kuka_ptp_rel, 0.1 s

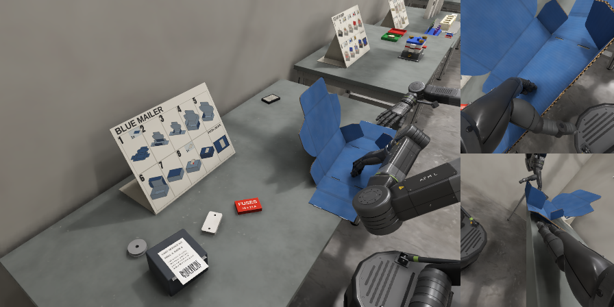R joints 4 56 -4 76 115 -81 -97, 362 -398 753, 9 34 -94, 23 91 35, 29, tips 56 104 75, 27 143 97, 4 153 102, -18 145 98, -40 123 85. L joints 52 33 -80 132 27 -97 77, 314 55 804, -16 3 -99, -97 19 16, 96, tips 61 16 111, 21 -104 124, 4 -106 123, -13 -107 122, -28 -104 102. Torso joints 270. Base. Camera 198 1049 1550, 48 -64 -60, -79 -61 1

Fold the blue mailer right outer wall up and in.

R: PTP_REL {A1 -0.79, A2 -0.63, A3 -0.21, A4 1.72, A5 -0.71, A6 1.48, A7 0.86}
R: GRIP(29.1)
